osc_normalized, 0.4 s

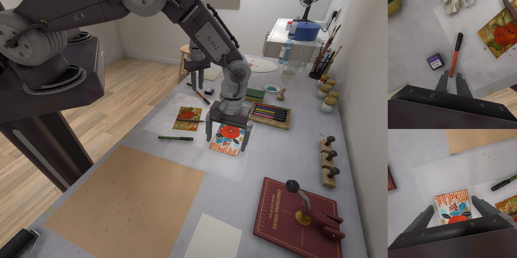R 498 -358 25, 0 0 -100, -72 69 0, 110. L 534 14 36, 0 0 -100, -100 -9 0, 23. Camera 257 -728 482, 24 70 -68, 94 -34 -2

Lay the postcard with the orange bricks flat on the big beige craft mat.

[0.003, -0.004, -0.068, 0.000, 0.000, 0.000, -1.00, -0.002, 0.002, -0.113, 0.001, 0.003, 0.019, 0.58]
